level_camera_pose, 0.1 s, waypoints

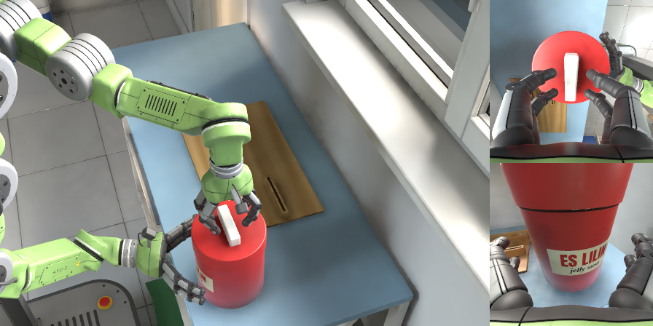R -89 1075 726, 99 11 -1, -1 0 -100, 126, tips 18 -94 132, 18 93 134, -18 93 134, -18 -93 134. L -40 936 726, -1 100 0, -94 -1 -33, 44, tips 18 30 147, 18 -30 147, -18 -30 147, -18 30 147. Base. Camera 1169, -1 73 68, 100 1 0
R478769432599511499499500400126t500500500i500500500m500500500r500500500 L490734432499600500406499467044t500500500i500500500m500500500r500500500 B500500500

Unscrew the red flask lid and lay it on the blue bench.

R484770431599512500500500400126t500502502i500495502m500495502r500505502 L490737432500600500406500466044
